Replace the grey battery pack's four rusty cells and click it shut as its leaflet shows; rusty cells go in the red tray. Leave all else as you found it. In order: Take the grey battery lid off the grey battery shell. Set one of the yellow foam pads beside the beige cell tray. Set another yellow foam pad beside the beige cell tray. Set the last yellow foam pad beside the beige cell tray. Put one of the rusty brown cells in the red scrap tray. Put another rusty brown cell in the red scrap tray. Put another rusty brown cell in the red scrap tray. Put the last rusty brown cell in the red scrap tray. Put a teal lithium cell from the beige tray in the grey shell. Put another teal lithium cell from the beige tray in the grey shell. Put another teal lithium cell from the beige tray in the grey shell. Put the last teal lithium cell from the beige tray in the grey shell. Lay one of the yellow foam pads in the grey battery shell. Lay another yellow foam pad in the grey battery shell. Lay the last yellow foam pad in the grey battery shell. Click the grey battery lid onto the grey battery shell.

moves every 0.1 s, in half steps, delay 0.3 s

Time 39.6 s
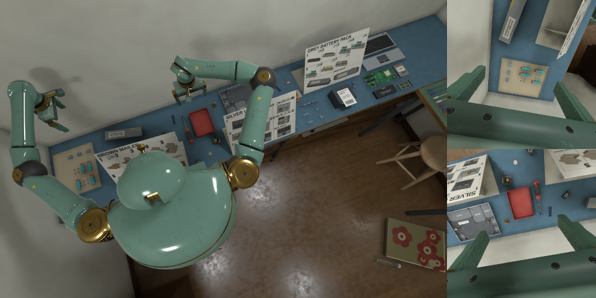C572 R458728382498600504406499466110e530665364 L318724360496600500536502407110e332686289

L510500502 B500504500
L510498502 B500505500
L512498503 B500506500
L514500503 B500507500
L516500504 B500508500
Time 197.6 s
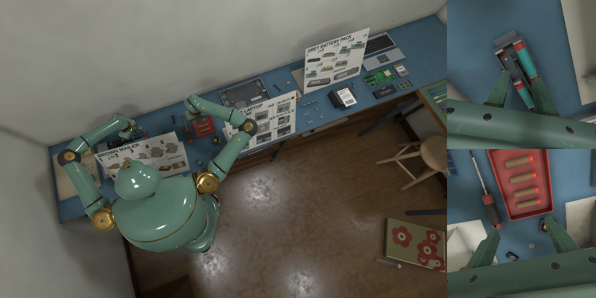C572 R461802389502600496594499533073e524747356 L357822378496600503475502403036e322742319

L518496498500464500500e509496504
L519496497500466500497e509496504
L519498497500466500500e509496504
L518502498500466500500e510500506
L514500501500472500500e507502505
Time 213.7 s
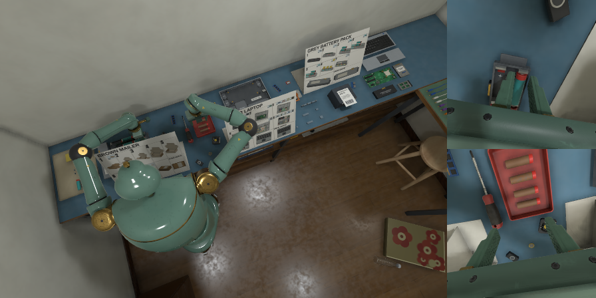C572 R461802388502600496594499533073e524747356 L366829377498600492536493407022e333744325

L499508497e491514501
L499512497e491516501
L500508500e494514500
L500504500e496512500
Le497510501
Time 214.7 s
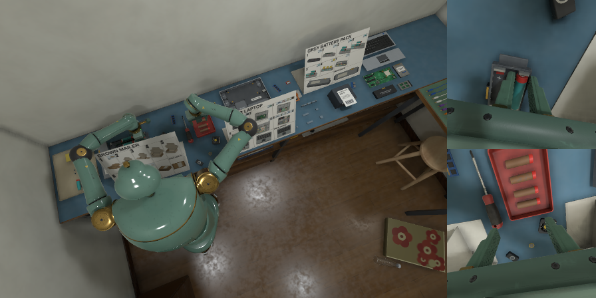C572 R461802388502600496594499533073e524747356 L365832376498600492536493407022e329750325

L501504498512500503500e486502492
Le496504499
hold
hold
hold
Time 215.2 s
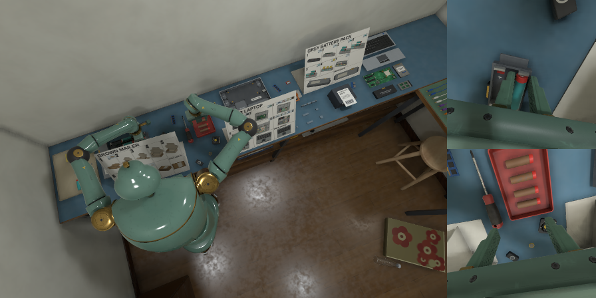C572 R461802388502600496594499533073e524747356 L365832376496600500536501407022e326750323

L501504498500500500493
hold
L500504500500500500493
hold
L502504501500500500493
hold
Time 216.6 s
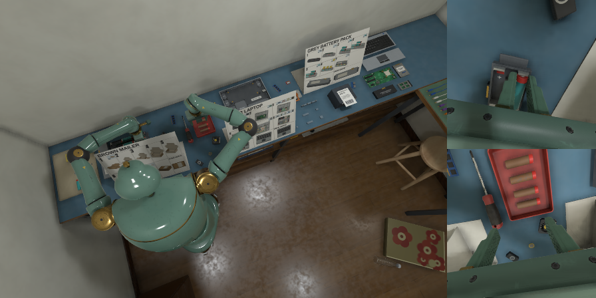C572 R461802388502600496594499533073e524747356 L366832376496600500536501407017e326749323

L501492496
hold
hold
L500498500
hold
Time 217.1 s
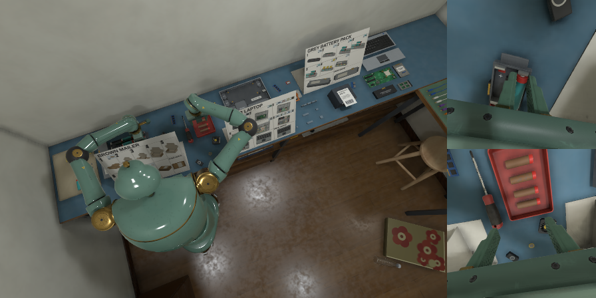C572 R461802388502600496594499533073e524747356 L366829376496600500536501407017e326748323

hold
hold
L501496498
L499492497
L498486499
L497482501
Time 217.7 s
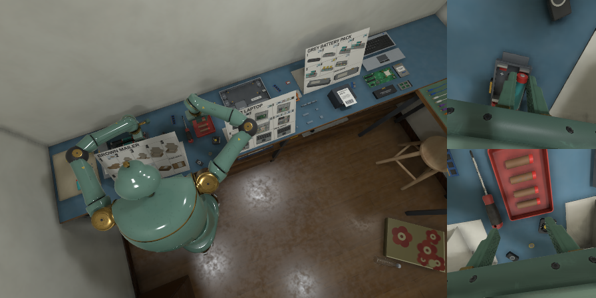C572 R461802388502600496594499533073e524747356 L366829376496600500536501407017e326748323

L497484503
L497488507
L495494513
L493498517
L493498517
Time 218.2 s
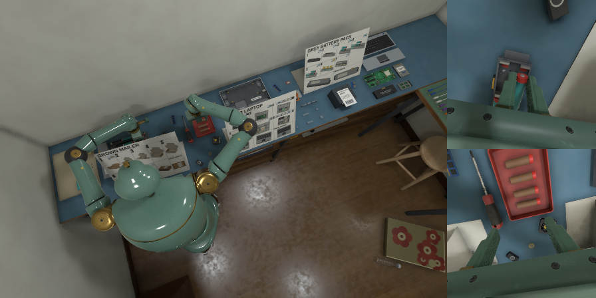C572 R461802388502600496594499533073e524747356 L365825377496600500536501407017e326746322

L493498517
L493500517
L496502516
L496506511
L495508507
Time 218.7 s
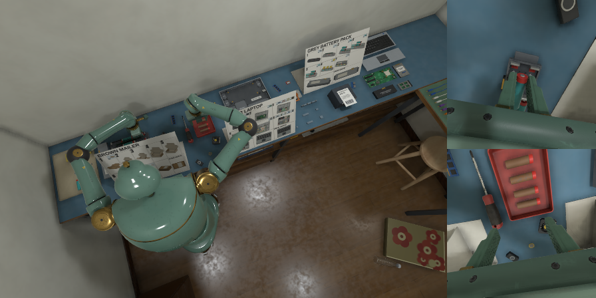C572 R461802388502600496594499533073e524747356 L363825382496600499536501407017e328749324

L499508504
L502508501
hold
hold
hold
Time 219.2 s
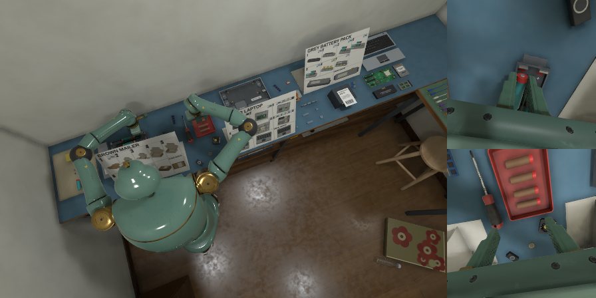C572 R461802388502600496594499533073e524747356 L363827384496600499536501407017e329751325

Le510484502
Le522468504
L501498498e529460503
Le532460502
Le537462504
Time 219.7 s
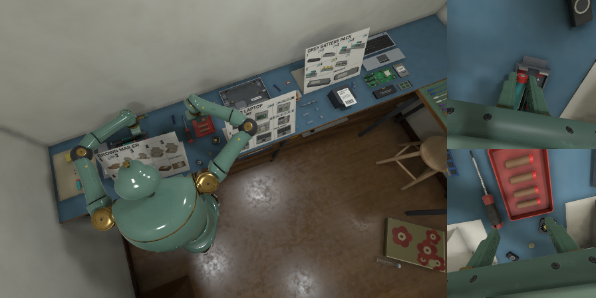C572 R461802388502600496594499533073e524747356 L363828384496600500536501407017e331748325

Le535468503
hold
hold
hold
hold
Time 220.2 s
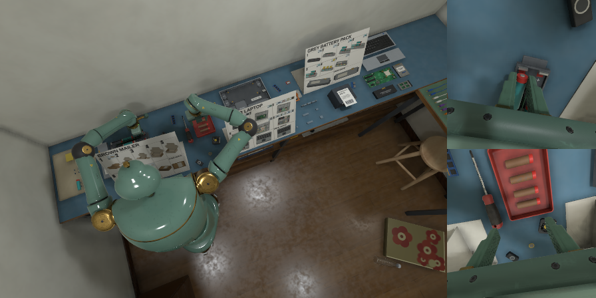C572 R461802389502600496594499533073e524747356 L363828384496600500536501407017e339739325

L500502500
L500504500
L501508498
L503512499e492516503
L501512498500502500500e488518502
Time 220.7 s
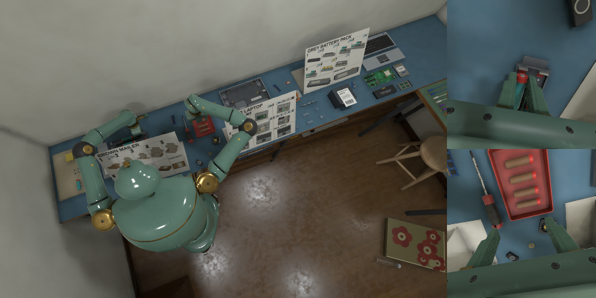C572 R461802388502600496594499533073e524747356 L363828384496600500536501407017e339740326

L499512497e490516503
L501508498e493512502
L503506499e495512502
Le497506501
L500500500
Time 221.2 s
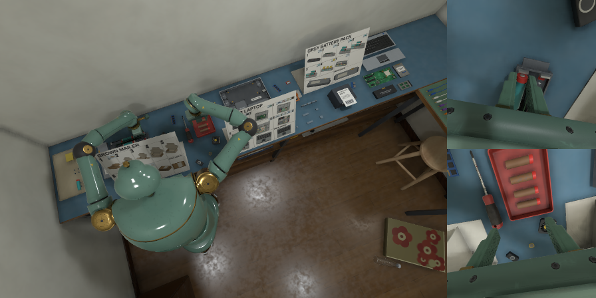C572 R461802388502600496594499533073e524747356 L363832384496600499535501406017e337744326

hold
hold
L500500500500500500515
L500500500500500500506
L501500498500500500493
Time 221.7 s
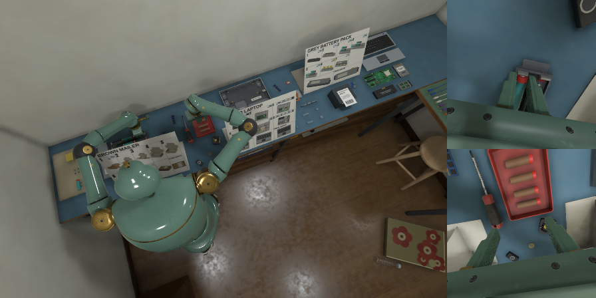C572 R461802388502600496594499533073e524747356 L363832384496600499536501407019e336744326

hold
L501496498
L501492498e494500498
L499484497e488502497
L499474497e485500494
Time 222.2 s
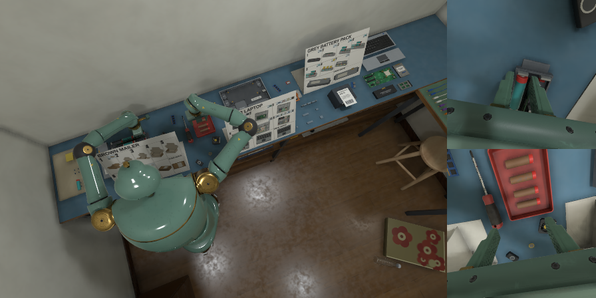C572 R461802388502600496594499533073e524747356 L363832384496600499536501407025e336744326

L498474499500500500503e487500495
hold
L501500498500500500495
hold
hold
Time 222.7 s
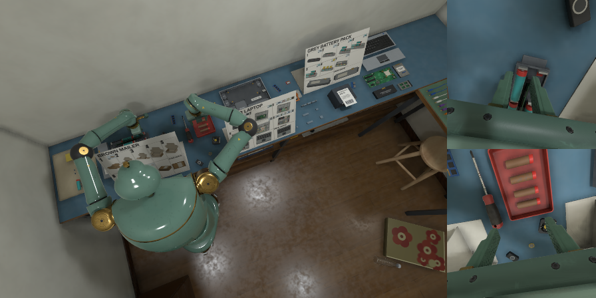C572 R461802388502600496594499533073e524747356 L363827384496600499536501407028e333745325

hold
hold
L489486496e486498492
L476468491500500500505e469498486
L460456482e452496475
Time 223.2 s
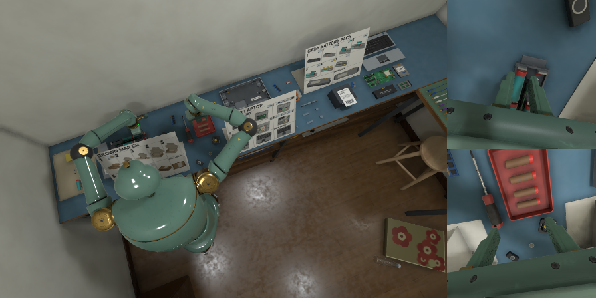C572 R461802389502600496594499533073e524747356 L363827384496600499535501407023e333744325

L446452474500498500500e439494463
L436458471500488500500e443486458
L429472468499476502500e448486456
L425486462499472502500e443500454
L422492459500470500503e441506449
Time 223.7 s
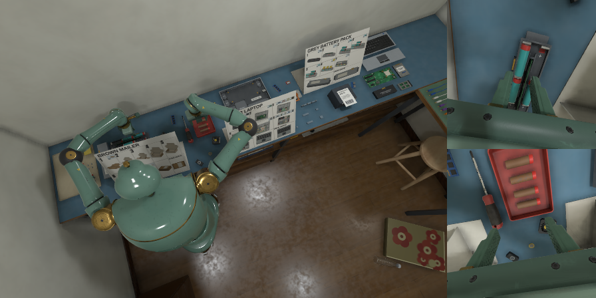C572 R461802388502600496594499533073e524747356 L348816378496600500542501409028e320742317

L420496458500470500500e450496448
L422494459500470500496e458492449
L420496458498470499500e455508446
L415496460499470502500e454518443
L420498462499470502500e462514449
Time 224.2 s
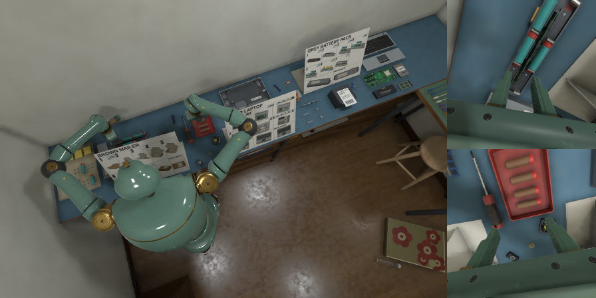C572 R461802388502600496594499533073e524747356 L329815368496600499564502423028e305741303

L430496466500468500500e474504456
L442498467500468500500e479504462
L452502468499468502500e476516463
L455502467499468502500
L456504464500468500500
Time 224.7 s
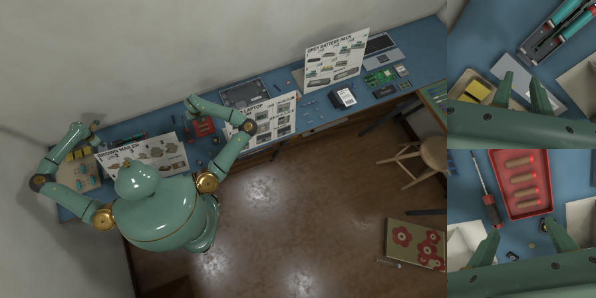C572 R461802388502600496594499533073e524748356 L307814357497600498585502448027e294744289

L461504463500466500500
L466506465498466499500
L467506468498466499500e485516468
L464506471500466500500e486520469
L462508470499468502500
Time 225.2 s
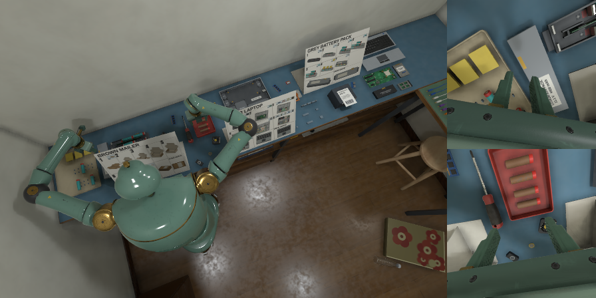C572 R461802388502600496594499533073e524748356 L296816348498600497597502475027e289747279

L465508469499468502500
Re500498500 L465506469500466500500e490520466
L463506468500466500500
L462508466500466500500
L460510465500468500500
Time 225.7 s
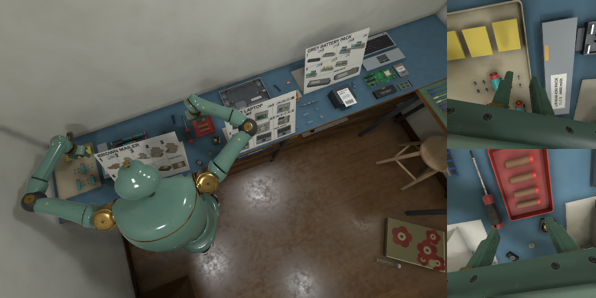C572 R461802388502600496594499533073e524747356 L287818339498600496600502507027e286752270

L466518472500472500500
L475526477500476500500
L482530485
L490530494499496502500
L496520499
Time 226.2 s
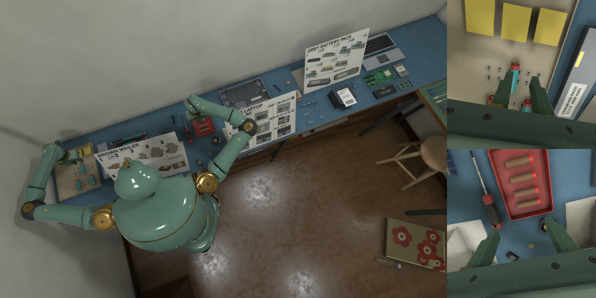C572 R461802388502600496594499533073e524747356 L278822331500600496593501536027e284756262

hold
hold
hold
hold
L500506500
L499514502
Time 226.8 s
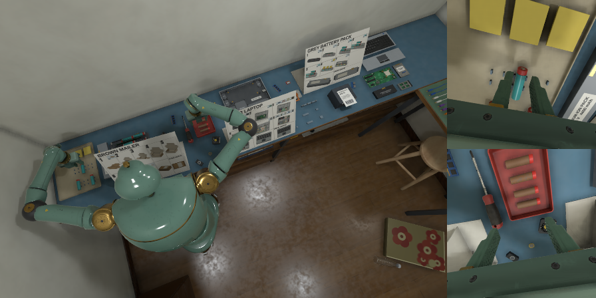C572 R461802388502600496594499533073e524747356 L276827330499600496593502537027e284757262

L499518502
L499516502
L500516500
L501516498
hold
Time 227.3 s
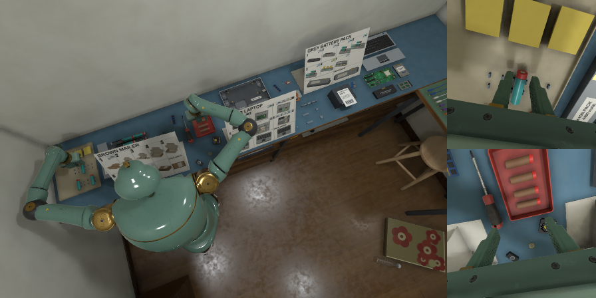C572 R461802388502600496594499533073e524747356 L276831331500600496593502537027e284758263

hold
L500498500
L500500500500500500493
hold
L501500498500500500493
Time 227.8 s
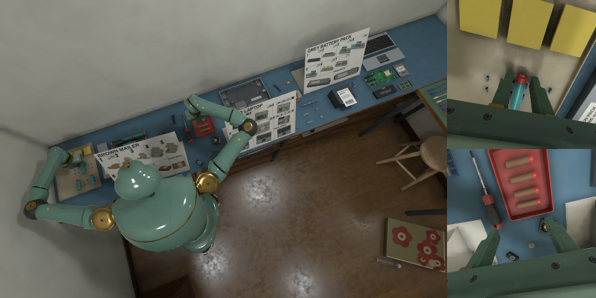C572 R461802388502600496594499533073e524747356 L276833331499600496593502537025e284759264

hold
L501500498500500500493
hold
L500500500500500500493
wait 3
L500484500
L502464501
L512444513
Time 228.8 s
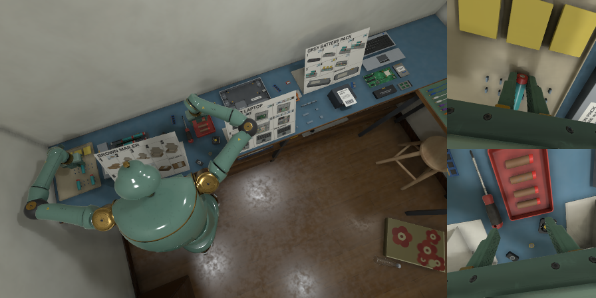C572 R461802388502600496594499533073e524747356 L276833331500600495593502537017e284759264

L523434524
L528444528500504500500
L530460529500512500500e507474526
L533474530500522500500
L537482532500530500500
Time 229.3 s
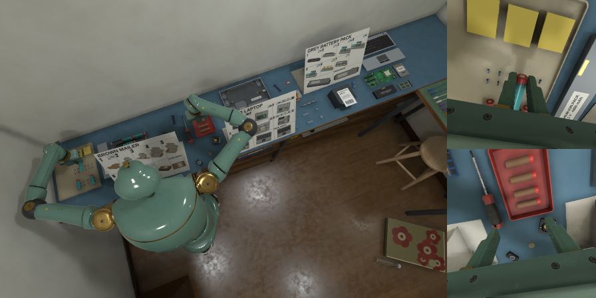C572 R461802388502600496594499533073e524747356 L280819335499600496593502536017e285754266

L540490531501534498500
L538494528501536498500
L537496525500536500500
L538498524500534500500
L537498525500534500500
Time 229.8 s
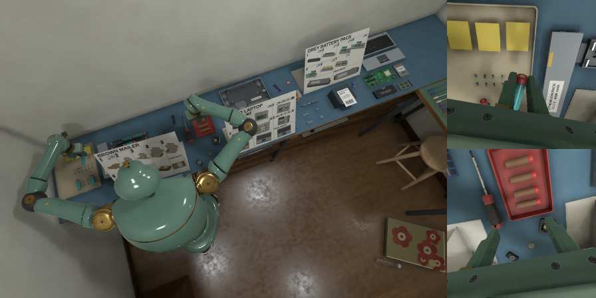C572 R461802388502600496594499533073e524747356 L289815343499600496599502512017e287751274

L539496526500534500500
L539496526500534500500
L539496526500534500500
L541496527501534498500
L544496526501536498500e514494531
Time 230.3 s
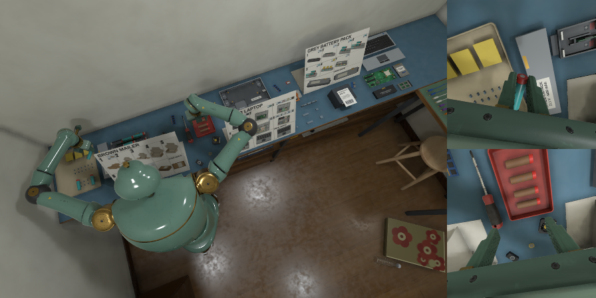C572 R461802388502600496594499533073e524747356 L300814352497600496597502475017e290751282

L546496525502534501500
L549496523502534501500
L555500519500532500500
L561502520500528500500
L568502523500528500500
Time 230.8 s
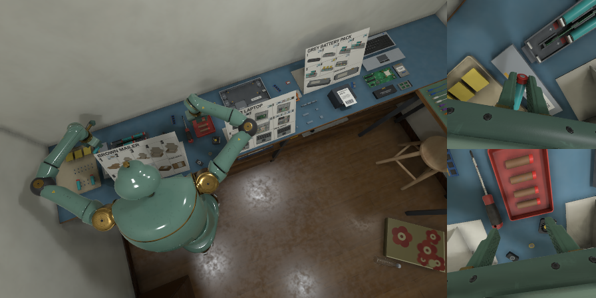C572 R461802388502600496594499533073e524747356 L312814360496600498583502444017e294750291

L577502524500528500500
L579500524500528500500
L579498524501528498500
L579500524501528498500
L580502525502528501500
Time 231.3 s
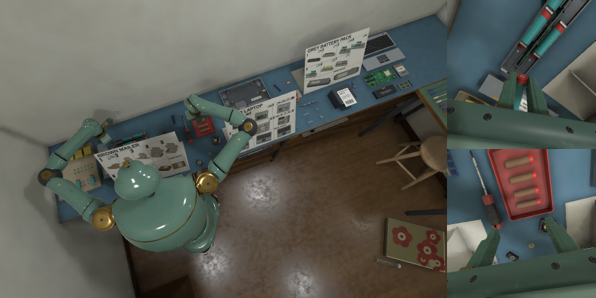C572 R461802388502600496594499533073e524747356 L329815366495600498567502426017e301750303

L580502525502528501500e546498546
L581506523501526498500
L576514519501522498500
L565522515500516500500
L548526508
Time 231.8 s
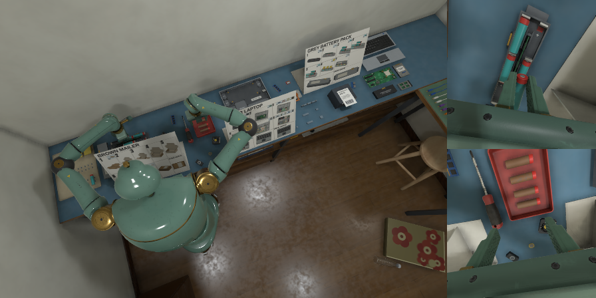C572 R461802388502600496594499533073e524747356 L354816374496600500542502409017e314751316

L531526504
L515516500503500499500
L504504500
hold
hold
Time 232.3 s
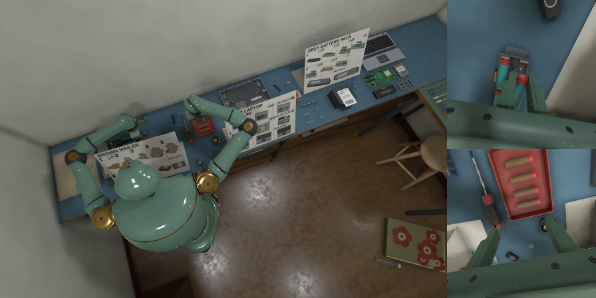C572 R461802388502600496594499533073e524747356 L366822376496600500535502406017e321755322

hold
L501498498e512468503
Le523438501
Le532434502
Le539438500
Re501502498 Le541442499
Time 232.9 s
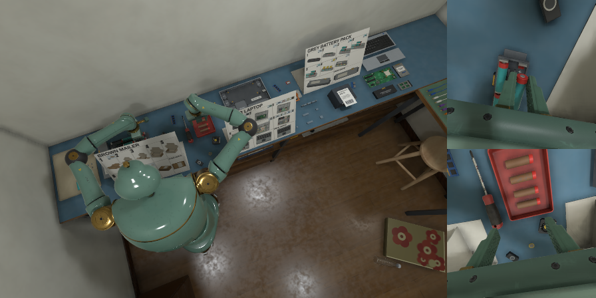C572 R461802388502600496594499533073e524747356 L366822376496600501535502406017e323748322

Le556426499
L500494500499500502500e556442499
Le548460499
L498498499500500500500
hold
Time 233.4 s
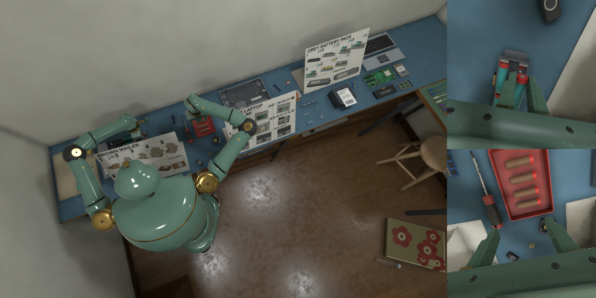C572 R461802388502600496594499533073e524748356 L367822376496600500535502406017e335733321

L499500497
hold
hold
L500510500
L500522500e489522506
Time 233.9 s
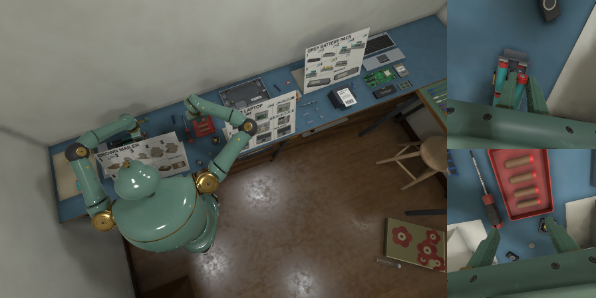C572 R461802388502600496594499533073e524747356 L366822376496600500535502406017e338730321

L500526500e482530508
L500524500e483528506
L501512498e490514503
Le496506500
hold
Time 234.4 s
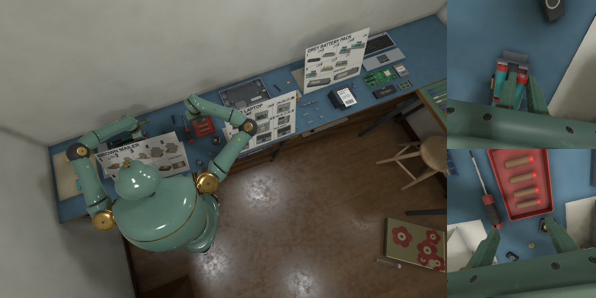C572 R461802389502600496594499533073e524748356 L366827376496600500535502406017e335736323

hold
hold
hold
L499500497
L499504497e491508501
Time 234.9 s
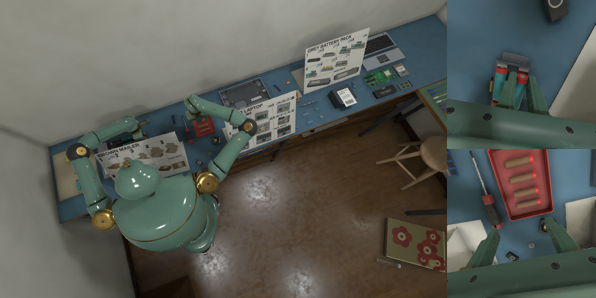C572 R461802389502600496594499533073e524748356 L366828376496600500535502406017e335737323

L499506497e487514501
L497506497e489514500
L497508497e489512500
L496508499e489514500
L499510497e488518502
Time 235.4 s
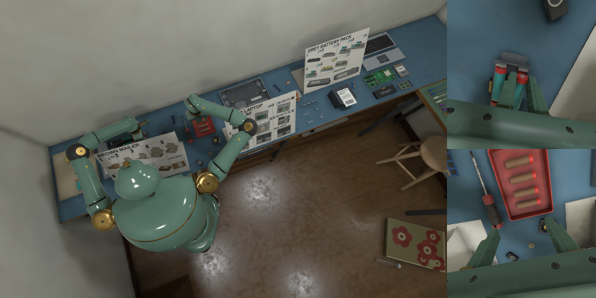C572 R461802388502600496594499533073e524747356 L366829376496600500535502406017e332739323

L496508499e489514500
L496508499e489514500
L497506497e489514500
hold
hold
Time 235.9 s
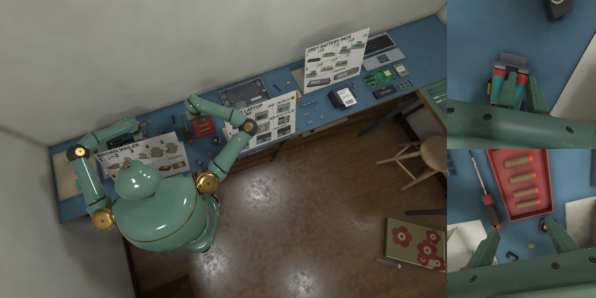C572 R461802388502600496594499533073e524748356 L365831376496600500535502406017e330743323

hold
L499500497
L501500498e492510499
L501500498502500494500e481516495
L500498500504500491500e472516489
L500500500504500489500e473514487
